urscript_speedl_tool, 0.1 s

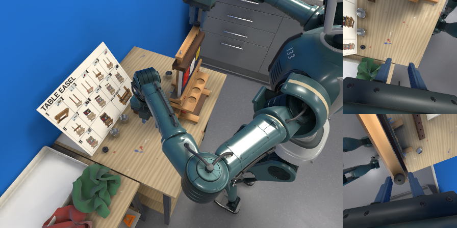R 109 523 808, 1 100 0, -83 1 56, 38. L -61 662 428, 0 100 0, 92 0 -38, 40. Base. Camera 921, 1 82 57, 100 -1 0

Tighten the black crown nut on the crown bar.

speedl(in_tool([0.000, 0.000, 0.000, 0.00, 0.00, 0.00]), a=5) # right
rq_move(182) # right
speedl(in_tool([0.000, 0.000, 0.000, 0.00, 0.00, 0.00]), a=5) # left
rq_move(162) # left
set_base([0.000, 0.000, 0.00])
